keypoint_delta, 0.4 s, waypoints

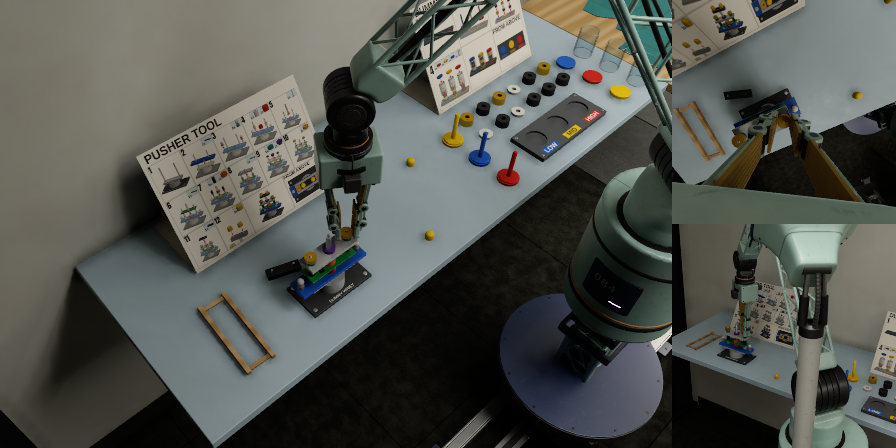R 19 1038 859, 0 100 0, 99 0 15, 25. Base. Camera 1197, 0 77 64, 100 0 0

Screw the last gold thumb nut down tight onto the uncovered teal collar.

R500500499527500516474500484 B500500500
